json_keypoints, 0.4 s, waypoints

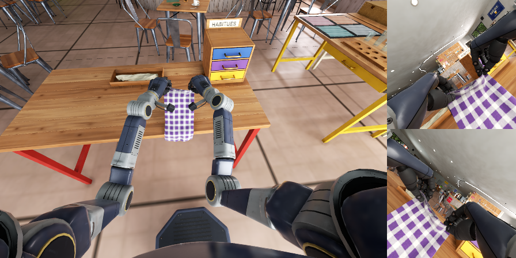R 684 -60 192, 61 23 -76, 71 27 65, 0, tips 17 46 124, 28 53 126, 5 52 127, -12 44 120, -28 49 109. L 683 63 193, 61 -22 -76, -72 26 -65, 0, tips 16 -54 122, 21 -68 125, 4 -68 125, -13 -63 121, -28 -65 110. Base. Head -6 54. Camera 106 -7 660, 58 -6 -81, -10 -100 0
{"right": {"points": [611.1, -87.1, 283.1, 676.8, -62.5, 185.3, 691.0, -57.2, 198.2], "thumb": [16.8, 46.0, 124.2], "index": [28.0, 53.2, 126.2], "middle": [4.6, 52.2, 126.6], "ring": [-12.0, 43.8, 120.3], "little": [-27.7, 49.2, 109.2]}, "left": {"points": [610.2, 88.7, 284.3, 676.2, 65.1, 186.4, 690.5, 60.0, 199.3], "thumb": [16.1, -54.0, 122.0], "index": [21.2, -67.5, 125.1], "middle": [4.3, -67.6, 124.8], "ring": [-12.5, -63.5, 121.3], "little": [-27.9, -65.1, 109.6]}, "base": [0.0, 0.0, 0.000], "head": [-0.098, 0.949]}

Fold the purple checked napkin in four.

{"right": {"points": [649.3, -85.2, 263.2, 711.9, -62.2, 163.0, 726.6, -56.8, 175.4], "thumb": [18.0, 72.7, 110.9], "index": [19.9, 36.4, 118.8], "middle": [4.9, 41.6, 121.1], "little": [-27.8, 49.7, 109.3]}, "left": {"points": [649.4, 87.9, 263.2, 712.2, 65.4, 163.0, 727.0, 60.2, 175.4], "thumb": [16.0, -60.5, 119.1], "index": [20.8, -62.8, 123.7], "middle": [4.4, -64.9, 123.9], "ring": [-12.5, -63.4, 121.3], "little": [-27.8, -65.0, 109.6]}, "base": [0.0, 0.2, 0.000]}
